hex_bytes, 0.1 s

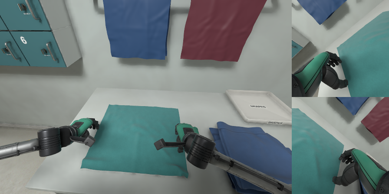R 134 471 311, 3 98 19, 10 -20 98, 60, tips 15 10 125, 21 84 125, 4 84 126, -13 85 122, -28 87 109. L -241 479 349, 3 98 22, -10 22 -97, 60, tips 15 -9 125, 21 -84 125, 3 -84 126, -13 -85 122, -27 -87 109. Base. Head 6 31. Camera 532, -1 61 79, 100 1 0

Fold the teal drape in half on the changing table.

8008CD8488B18057F96068008008008008008008008008008008008008008008008107408397317F37FF5F4800800800800800800800800800800800800800800800800800800800800
